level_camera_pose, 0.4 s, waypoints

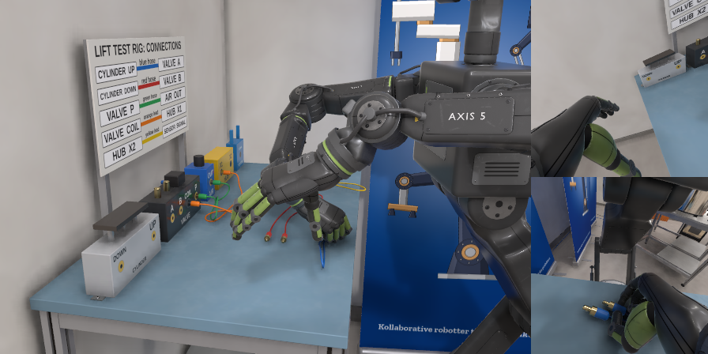R 166 491 1116, 19 91 37, 88 1 -47, 2, tips 20 34 105, 19 57 108, 6 43 70, -9 40 62, -21 40 56. L 19 283 676, -13 97 21, 99 14 -1, 96, tips 15 12 123, 21 -106 124, 4 -106 125, -13 -107 122, -28 -104 102. Base. Camera 487, 0 29 96, 100 0 0
R541623529519591537588501453002t500500500i500500500m500500500r500500500l500500500 L505571419487597521599514499096t500500500i500500500m500500500r500500500l500500500 B500500500

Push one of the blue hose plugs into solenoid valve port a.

R542621529520591537588500453001t498504499i501494498m500500496r500500496l500500497 B499500500
